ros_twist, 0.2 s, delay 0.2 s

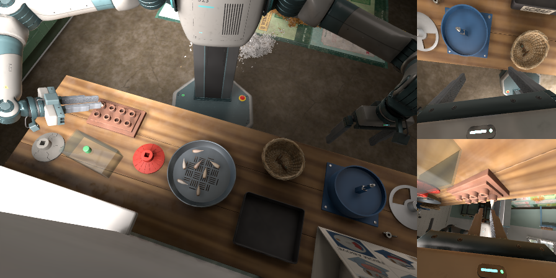R 381 -437 85, -46 74 -48, -85 -53 0, 21. L 520 431 159, 0 0 -100, 0 -100 0, 128. Base. Camera 847 -25 851, -40 1 -91, -4 100 2

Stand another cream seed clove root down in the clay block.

right_twist: {linear: {x: 0.095, y: 0.173, z: -0.004}, angular: {x: -0.56, y: -0.41, z: 0.12}}
right_gripper: {position: 0.021}
left_twist: {linear: {x: 0.000, y: 0.000, z: 0.000}, angular: {x: 0.00, y: 0.00, z: 0.00}}
left_gripper: {position: 0.128}
cmd_vel: {linear: {x: 0.000, y: 0.000}, angular: {z: 0.00}}
